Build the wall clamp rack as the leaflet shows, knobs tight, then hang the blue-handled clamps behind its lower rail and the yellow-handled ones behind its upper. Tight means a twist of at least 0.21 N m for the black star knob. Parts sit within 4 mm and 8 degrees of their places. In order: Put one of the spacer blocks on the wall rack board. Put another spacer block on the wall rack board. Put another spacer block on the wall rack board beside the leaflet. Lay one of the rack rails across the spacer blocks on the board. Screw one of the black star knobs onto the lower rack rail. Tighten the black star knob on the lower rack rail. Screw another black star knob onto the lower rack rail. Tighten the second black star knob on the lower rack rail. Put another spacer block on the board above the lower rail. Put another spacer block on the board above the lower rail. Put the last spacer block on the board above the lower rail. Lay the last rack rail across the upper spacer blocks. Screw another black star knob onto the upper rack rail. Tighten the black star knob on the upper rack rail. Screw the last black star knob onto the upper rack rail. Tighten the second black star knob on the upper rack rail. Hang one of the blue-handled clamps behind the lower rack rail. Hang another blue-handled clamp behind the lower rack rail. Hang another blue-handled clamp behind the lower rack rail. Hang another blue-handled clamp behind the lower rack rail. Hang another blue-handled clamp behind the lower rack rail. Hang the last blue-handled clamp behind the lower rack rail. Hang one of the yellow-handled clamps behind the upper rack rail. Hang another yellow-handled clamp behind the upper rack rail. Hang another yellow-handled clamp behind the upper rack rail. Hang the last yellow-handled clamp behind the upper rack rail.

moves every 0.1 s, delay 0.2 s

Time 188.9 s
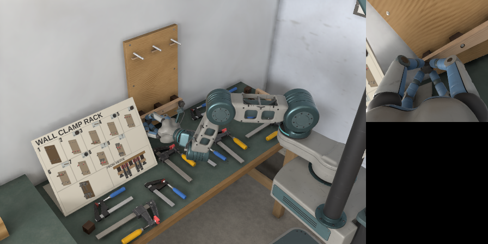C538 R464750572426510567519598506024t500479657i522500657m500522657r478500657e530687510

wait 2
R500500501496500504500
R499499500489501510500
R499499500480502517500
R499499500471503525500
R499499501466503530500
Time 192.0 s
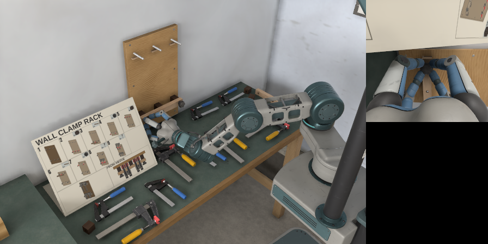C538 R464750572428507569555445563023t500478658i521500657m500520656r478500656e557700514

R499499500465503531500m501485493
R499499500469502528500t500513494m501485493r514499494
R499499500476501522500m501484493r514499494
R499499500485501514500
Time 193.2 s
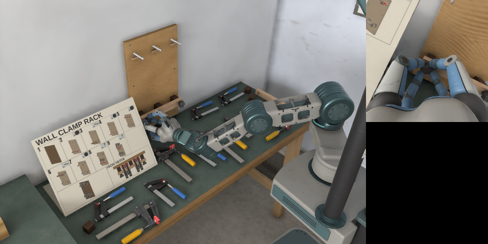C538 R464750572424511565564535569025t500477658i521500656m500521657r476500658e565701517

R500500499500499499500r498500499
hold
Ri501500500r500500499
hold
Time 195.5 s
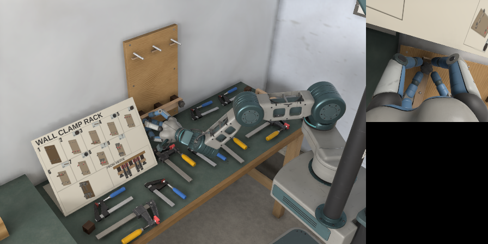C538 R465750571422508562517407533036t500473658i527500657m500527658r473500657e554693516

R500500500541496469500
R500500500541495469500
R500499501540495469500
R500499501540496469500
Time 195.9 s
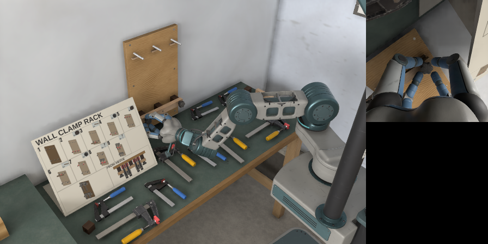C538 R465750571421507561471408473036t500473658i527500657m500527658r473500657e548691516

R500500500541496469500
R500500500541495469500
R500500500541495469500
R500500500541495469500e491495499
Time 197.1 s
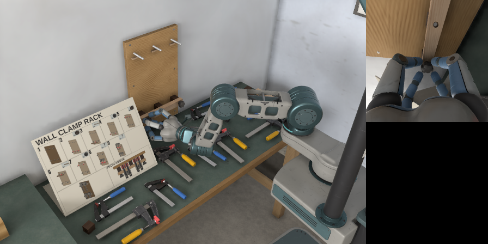C538 R465750571421511560482590460036t500473658i527500657m500527658r473500657e533685514

R500499500536496472500
R500500500528497478500
R501500500518498486500
R501500500508499494500
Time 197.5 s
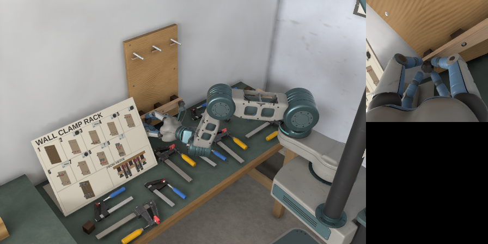C538 R465750571422512561523597510036t500473658i527500657m500527658r473500657e531684513

hold
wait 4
R499500500
hold
hold
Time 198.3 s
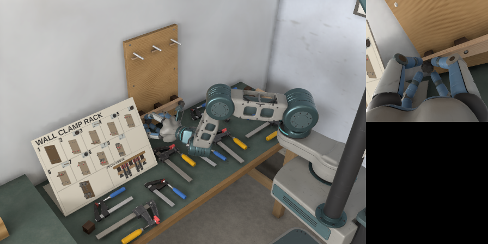C538 R465750571422512561528594517036t500473658i527500657m500527658r473500657e530684513

hold
R499500500501504501500t500506500i495500500m500495500r505500500
R498500500501507502500
R498499499501505501500t500506500m500495500r505500500
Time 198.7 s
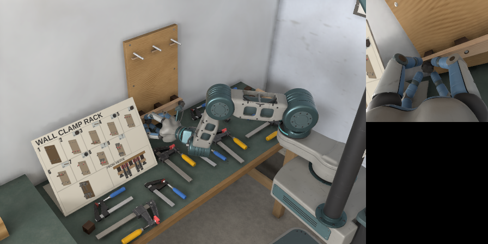C538 R465750572423511563528595517034t500474658i527500657m500527658r473500657e530685512

Rt500506500i501500500m500499500r505500500
Rt500503499i497500499m500496499r503500499
Rt500506496i490500495m500489495r510500495
R500500501499501501500t500508495i485500494m500484493r513500493
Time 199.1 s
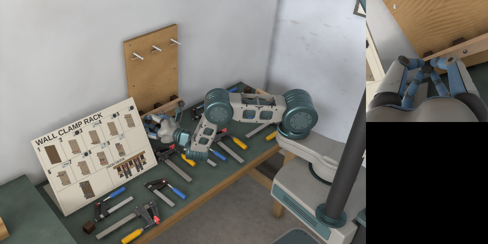C538 R464750571426510566528595517027t500479659i525500658m500525658r477500658e529686509

R500500501493501507500
R501500500485502514500i488500495
R500500500475503522500
R500500501468503528500t500509496i486500494m500484493r514500494
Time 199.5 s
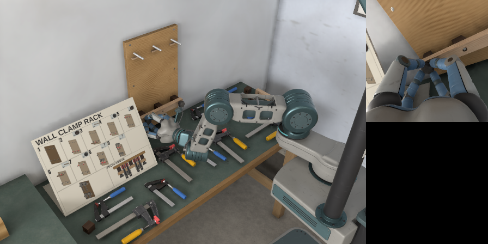C538 R464750572426510566518598506025t500480657i522500657m500523658r478500657e529687509

R500500501465503531500t500510496i484500493m500482492r515500493
R500500501464503531500t500511495i483501492m500480490r517501492
R499500500464504531500r517501492
R499500500464504531500i482501491r516501492
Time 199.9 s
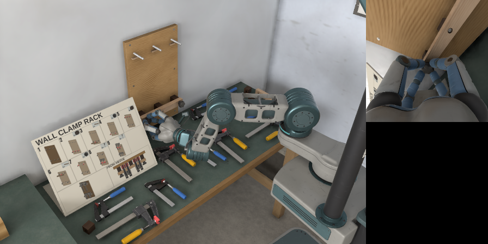C538 R464750572425509565469583453024t500480657i522500657m500523658r479500657e532687511

R499501500464503532500i482501491r516501492
R499501500464503532500
R499500499464503531500i482501491r515501493
R498500498463503531500
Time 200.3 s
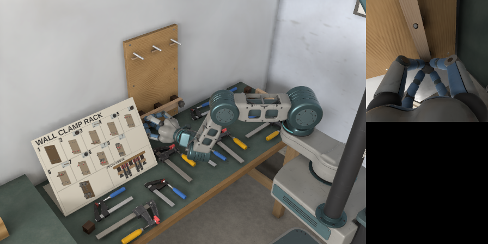C538 R464750572425507565440535428024t500480657i523500657m500523658r480500656e534690511

R498500498463503531500i481501491r514501494
R498500498464503531500
R498500498464502531500i481501491r514501494
R498500498464502531500i481501490m501480490r513501494
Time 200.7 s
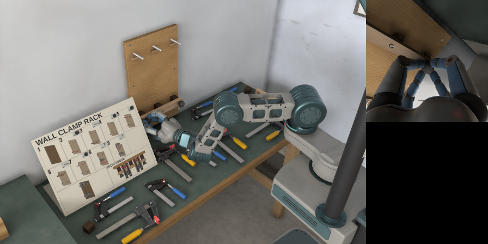C538 R464750572425506566436466431024t500480657i523500658m500523657r480500656e538691512

R498499498464503532500t500510495i481501490m501481490r513501494
R498499498464503532500i481501490m501481490r513501494
R498499498464502531500i481501490m501481491r513501494
R498499498464502531500t500511495i481501490m501482491r513501495
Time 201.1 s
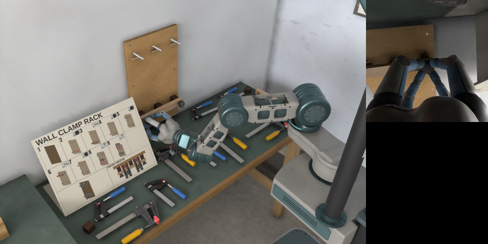C538 R464750572426505568464413467024t500479657i523500658m500522657r480500656e543694512

R498498499464502532500i481501490m501482492r513501495
R498498499464502532500i481501490m501482492r513501495
R498498499464502532500i481501490m501483492r513501494
R499498499464503531500i481501490m501483492r514501494
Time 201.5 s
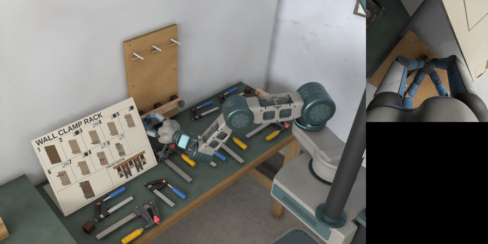C538 R464750572427505568509402518024t500479657i522500658m500521656r480500656e548696513

R499498499464503531500t500512494i482501490m502483492r514501494
R499498500464502532500i482501490m502484492r514501493
R499498500464502532500i483501490m502484492r515501493
R499498500464503532500i483501491m502484492r515501493
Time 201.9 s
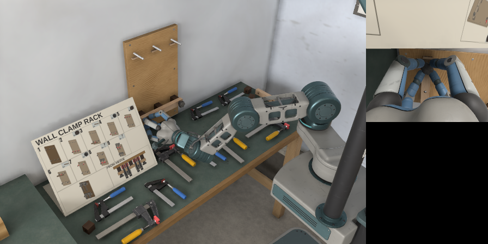C538 R464750572428507569551438560023t500479657i521500657m500521656r479500657e553698513

R499498500465503531500i483501492m502484493r515501493
R499498500466503530500m501484493r515501493
R500499500472502525500i484501492m501484493
R500499500480501519500m501484493r516501492
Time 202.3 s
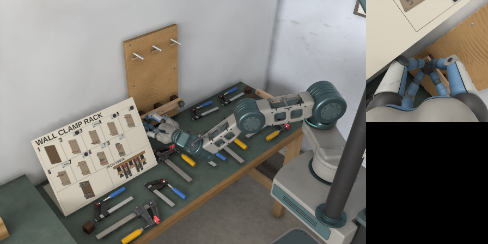C538 R464750572428509569570503572023t500479657i521500656m500521656r478500657e558700514

R500499500489500510500m501483492
Rm501483492
hold
hold
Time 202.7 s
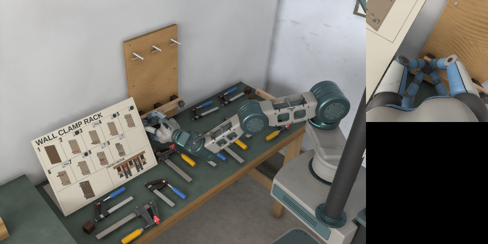C538 R464750572428509568568529568023t500479657i521500656m500522656r478500657e560701515

R501499500499496499500t500506497i492500496m501491496r509500496
R502499499499492499500t500501500i499500500m500501500r499500500
Rt500498500i502500500m500502500r498500500
Rt500496500i504500500m500504500r496500500
Ri504500500r498500499
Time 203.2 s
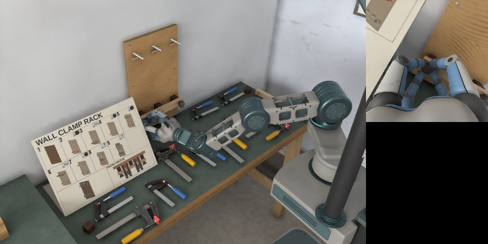C538 R464750572423510564563529572027t500478658i522500656m500524657r476500658e562699517

Ri502500500
hold
Rt500498500i501500500r499500500
Ri502500501m500501501
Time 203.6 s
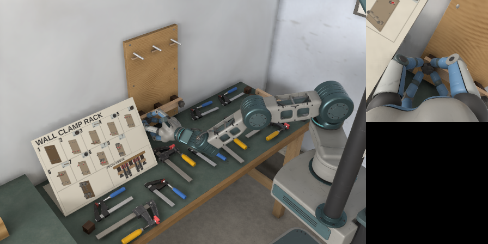C538 R464750571423510563563529572034t500474657i525500656m500526656r474500657e563698517

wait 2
R500501500508498493500
R500501500519497485500
R500500500531496476500i501500500
R500500500539496470500
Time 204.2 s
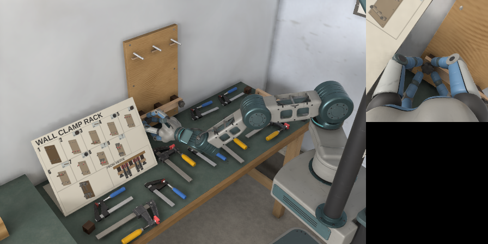C538 R464750571423510563563505577035t500473657i527500657m500527657r473500657e562697517

R500499500543495468500
R500500500543495467500
R500500500543495467500
R500500500543495467500
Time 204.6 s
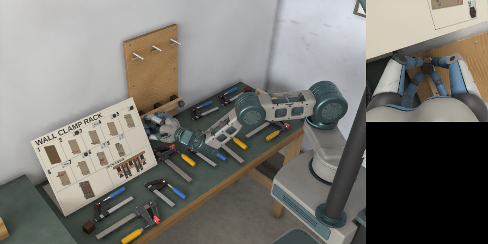C538 R464750571423509563542433561036t500473657i528500657m500527657r473500657e556694516

R500500501544495467500
R500500500544495467500
R500500500543495467500
R500500500543495467500
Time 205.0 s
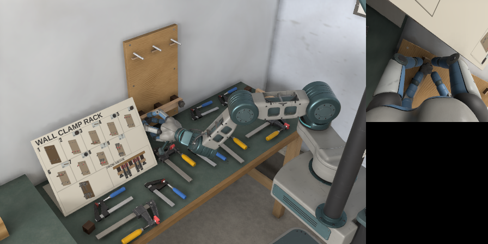C538 R464750571422507562501401513036t500473657i528500657m500527657r473500657e549692516

R500500501543495467500
R500499500544495467500
R500500500544495467500
R500500500543495467500
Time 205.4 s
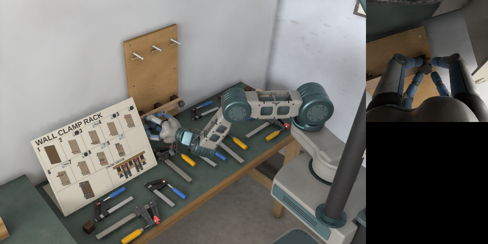C538 R464750571420508560452431446036t500473657i528500657m500527657r473500657e543689515

R500500500543495467500
R500499500544495467500
R500500500544495467500
R500500500543495467500
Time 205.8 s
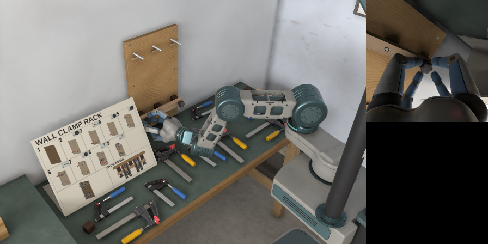C538 R464750571420509559441505419036t500473657i528500657m500527657r473500657e537687515

R500499501543495467500
R500499500542495469500
R500500500535496474500
R500500500525497481500
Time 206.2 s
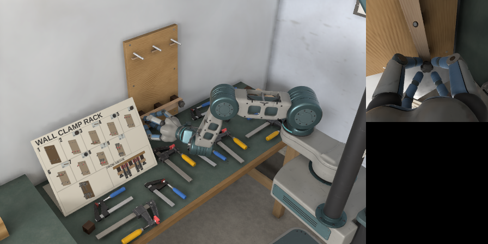C538 R464750571420511559462568437036t500473657i528500657m500527657r473500657e533685514

R500500501513499490500
hold
R500500500501500500500
hold
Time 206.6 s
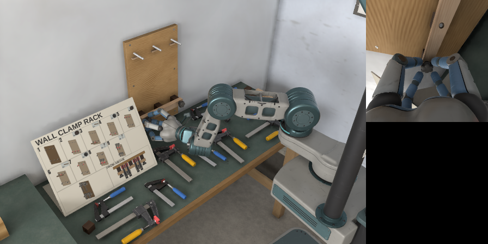C538 R464750572421511560478586455036t500473657i528500657m500527657r473500657e532685514

hold
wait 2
R499500500500504501500t500505500i496500500m500495500r504500500
R498500500501507501500
R498500499501506501500t500505500i496500500m500495500
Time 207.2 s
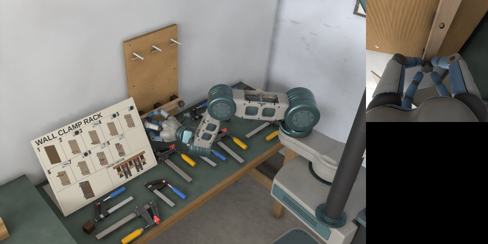C538 R464750572421511561477586455035t500473657i528500657m500527657r473500657e531686513

Rt500499500i501500500m500495500r504500500
Rt500499500i501500500m500500499r504500501
Rt500502499i498500499m500498499r500500499
Rt500507497i491500497m500491496r506500497
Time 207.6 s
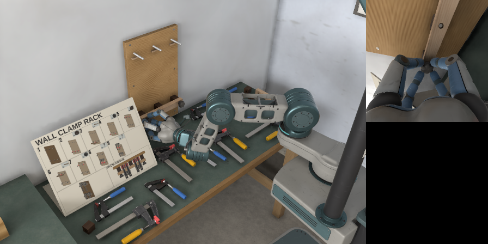C538 R464750572425509566473586457029t500475658i526500658m500523658r477500657e530687510

Rt500511496i485500494m500486494r511500494
R500500501m500485493r512500494
Rm500486494
R500500501r511500495
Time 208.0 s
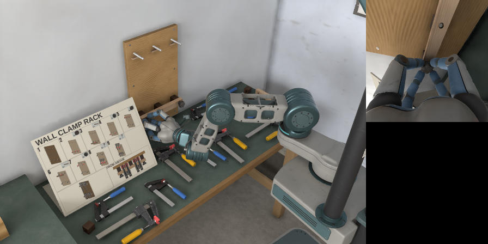C538 R464750572425509566473586458026t500478657i524500657m500522657r479500656e530687510

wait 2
R500500501496500503500t500510495i485500493m500484492r513500494
R500500501490501508500t500511495i484500492m500483491r514500493
R500500501483501515500t500512495i482500492m500481491r516500493
R500500501476502521500
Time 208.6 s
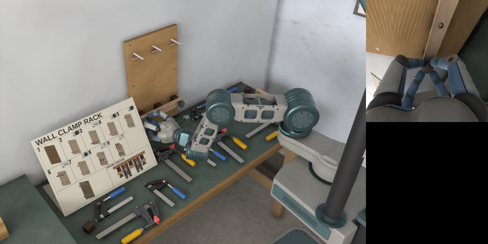C538 R464750572425509566470584454025t500478657i524500657m500522657r479500656e531687510

R500500501472503525500r515500493
R500500501470503526500
R500501501469503526500
R500501501469503526500
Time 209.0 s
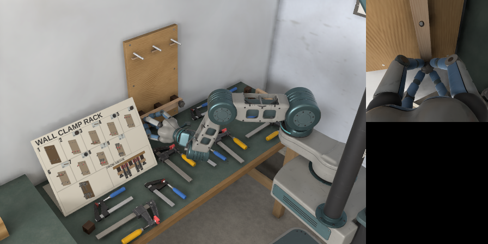C538 R464750572425508565446549432025t500478657i524500657m500522657r480500656e533689511

R500501501470503527500
R500501500470503527500i481501491m499480490r513501494
R499501500469503526500
R499501500469502526500
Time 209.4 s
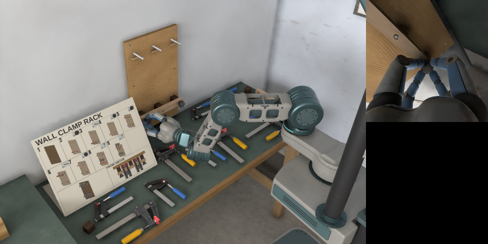C538 R464750572425506566434492425025t500478657i524500658m500522657r480500656e536691511

R499501500469502526500
R499501500469503526500i480501490m499481491r512501495
R499501499469503526500
R498501498469502527500
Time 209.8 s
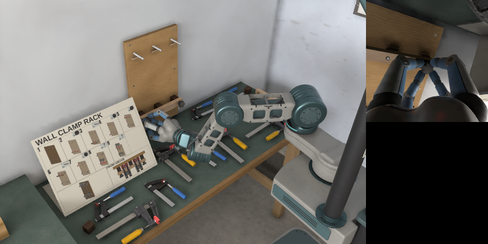C538 R464750572426505567448432448024t500478657i525500658m500521657r481500655e539692512

R498500499473502523500
R499500499481501516500i483501491m499483491r513501494
R500500500502500498500
R500500500508499493500
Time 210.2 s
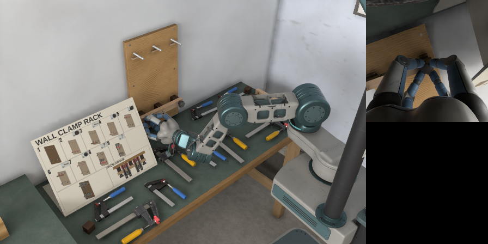C538 R464750572426506567474406479023t500478657i522500657m500520657r479500656e542693512

hold
hold
hold
R500500500496500501500t500512494i484501491m499483491r514501493
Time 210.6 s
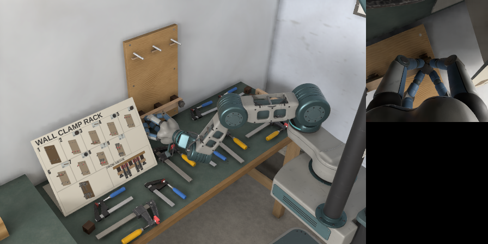C538 R464750572426505567468409473023t500478657i522500657m500520657r479500656e541693512

R500499500493500502500i484501491m499483491r514501493
R500499500492500504500i484501491m498483491
R500500500492500506500m498484492r513501494
R500500499492500506500i483501492m498484492r513501494
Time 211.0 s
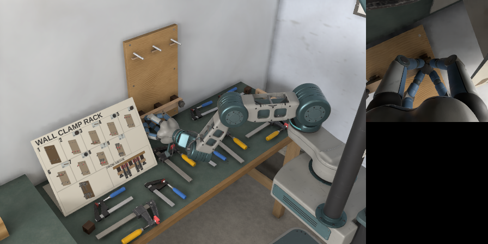C538 R464750572426508567470407478023t500478657i522500657m500520656r479500656e542691512

R500500499493500506500i483501492m498484492r513501494
R500500499494500505500m498484492
R500500500501500498500m498484492
Rm498484492
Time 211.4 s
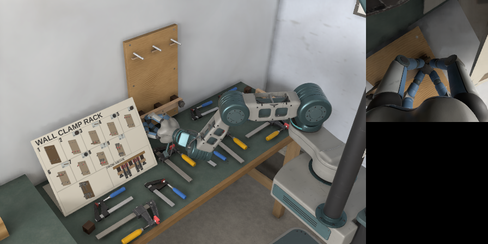C538 R464750572426508567478403487023t500478657i522500657m500520656r479500656e543691513

R500500500501500499500m498484492
Rm497484492
Rm497484491
R500500500499500501500m497484491
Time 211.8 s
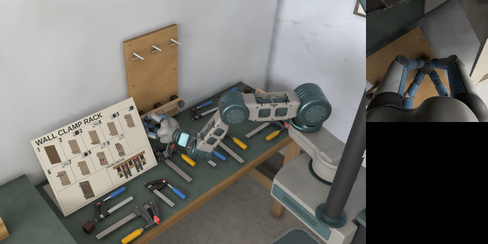C538 R464750572426508567476404485023t500478657i522500657m500520656r479500656e542691512

R500500500497500502500m497484492
R500500500495500504500m497484492
R500500500494500505500m497483492
R500500500494500505500t499512494m497483492
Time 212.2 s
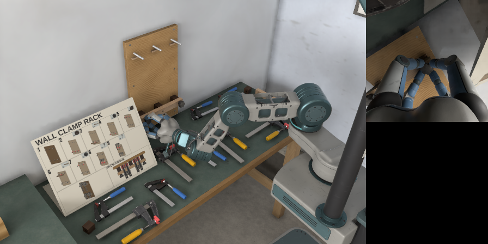C538 R464750572426508567478403488023t500478657i522500657m500520656r479500656e542691513

R500499500494500504500t499512494m497483492
R500499500495500504500t499512494m497483492r514500494
Rm496483492
Ri484500492m496483492
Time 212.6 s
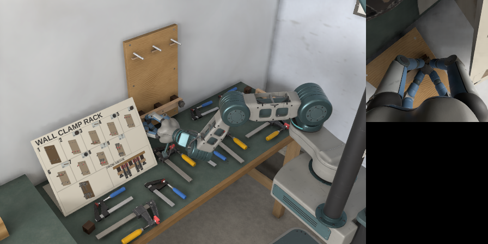C538 R464750572426508567483402494023t500478657i522500657m500520656r479500656e543691513

R500500500498500501500t499512494m496484492
Rt499512494m496484492
Rt499512494m496484492
Rm496484492
Rm496484492
Rt499512494m496484492
R501499499t499512494m496484492
Rt499512494m496484492
Rt499512494m496484492r515500493
Rt499512494i485500492m496484492
Rt499512494m495484492
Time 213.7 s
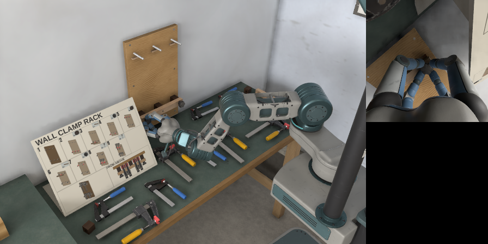C538 R464750572426508567484401495023t500478657i522500657m500520656r479500656e543691513

Rt499511495i486500493m497485493r513500494
R501499499499497500500t500505498i494500497m498493497r506500498
R502499498499494499500t500499500i501500500m500501500r499500500
R508497494499494497500t500497500i503500500m500503500r497500500
R515495490498495495500t500496500i504500500m500504500r496500500
R520490489498497491500i503500500
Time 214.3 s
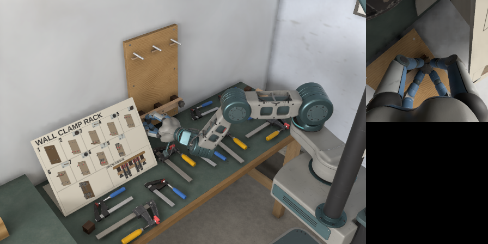C538 R466750570422511561481402494028t500475657i524500657m500522656r477500657e545687514

R523486492499499485500m500504500r497500500
R522484494500500482500t500499500i502500500m500504501r497500500
R521483497501501481500t500499500r497500501
R520485499501501480500
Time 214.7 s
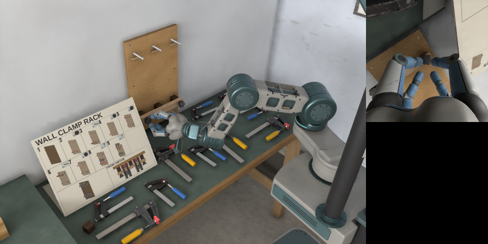C538 R474745567424526560465407495034t500473657i527500657m500526657r474500657e550669514

R521488501501501480500t500499500
R523490504501502480500m500501500
R524491506501503480500
R526492508502503480500
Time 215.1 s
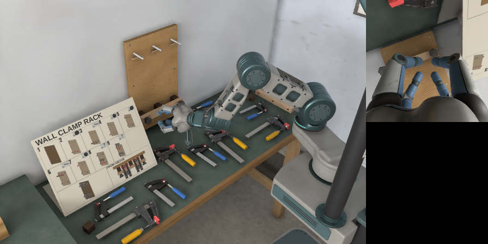C538 R483740567435545561440420494037t500472657i528500657m500528657r472500658e557651515

R529493510502503481500
R530494512502503481500
R531495515502503480500
R531497518502503481500
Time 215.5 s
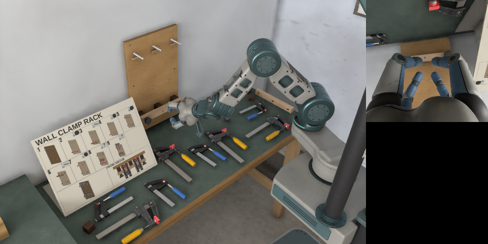C538 R496737571452559565420440495038t500472657i528500657m500528657r472500658e564642516

R532499522501504482500
R533501527500506483500
R533503531499507485500
R533506534498507487500
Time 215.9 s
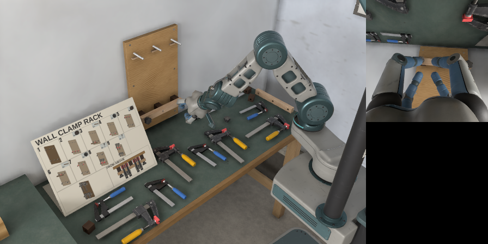C538 R510737580472568568407463499038t500472657i528500657m500528657r472500658e568638520

R532508536498506488500
R531509537499505489500
R529509536499505490500
R524508531499505491500
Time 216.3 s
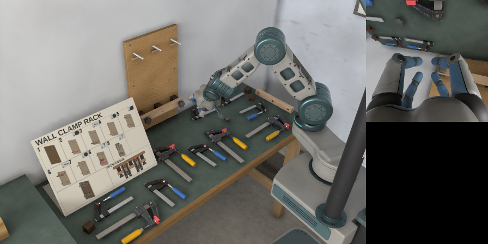C538 R524740595491573568402480508038t500472657i528500657m500528657r472500658e569640528

R518506524499504494500
R510504514500502497500
hold
R501500501
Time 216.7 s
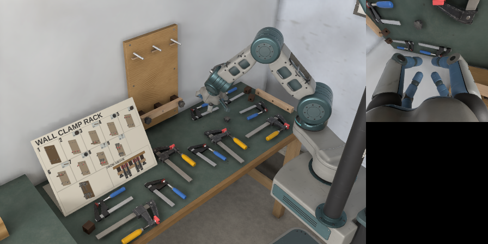C538 R533743605502575567401490514038t500472657i528500657m500528657r472500658e568643534

hold
Ri497500500m500504500
hold
Ri493500497
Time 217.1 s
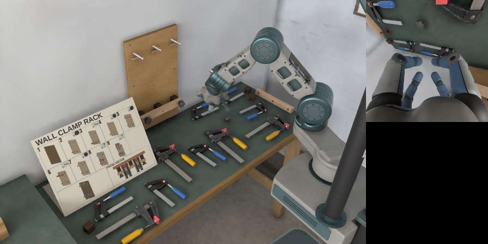C538 R533743605502574567401490514039t500472657i527500657m500530657r472500658e568643534

Ri493500497
Ri493500497
Ri493500497
Ri493500497
